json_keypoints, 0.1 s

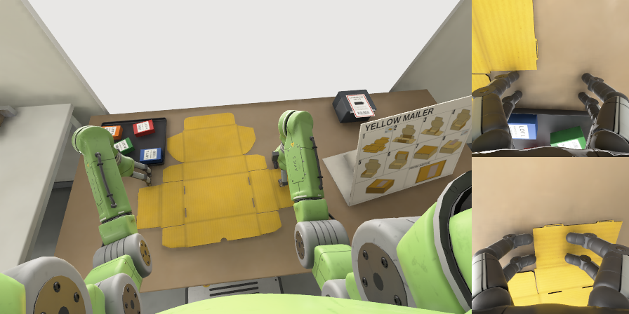R 430 -225 741, -13 0 -99, -99 -1 13, 45, tips 18 -31 130, 18 30 130, -18 30 130, -18 -31 130. L 472 309 754, 1 0 -100, 0 100 0, 99, tips 18 58 146, 18 -58 147, -18 -57 147, -18 58 147. Base. Camera 98 -8 1496, 49 -7 -87, -13 -99 0
{"right": {"points": [446.0, -224.5, 860.2, 462.2, -224.6, 736.9, 397.5, -224.9, 745.7], "thumb": [18.3, -31.2, 130.3], "index": [18.4, 30.0, 130.4], "middle": [-18.4, 30.3, 130.4], "ring": [-18.4, -30.7, 130.3]}, "left": {"points": [471.2, 309.7, 874.1, 471.7, 369.1, 753.9, 472.2, 249.8, 754.2], "thumb": [18.2, 57.6, 146.4], "index": [18.4, -57.7, 146.6], "middle": [-18.4, -57.3, 146.8], "ring": [-18.4, 58.3, 146.6]}, "base": [0.0, 0.0, 0.000]}

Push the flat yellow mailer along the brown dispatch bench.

{"right": {"points": [437.3, -225.5, 857.7, 453.6, -225.7, 734.3, 388.5, -225.7, 743.2], "thumb": [18.3, -31.1, 130.6], "index": [18.4, 29.8, 130.4], "middle": [-18.4, 30.2, 130.7], "ring": [-18.4, -30.8, 130.4]}, "left": {"points": [467.7, 307.3, 871.4, 467.9, 366.4, 751.3, 466.7, 247.9, 751.5], "thumb": [18.3, 57.4, 146.2], "index": [18.4, -56.7, 146.3], "middle": [-18.4, -57.3, 146.9], "ring": [-18.4, 57.1, 146.8]}}
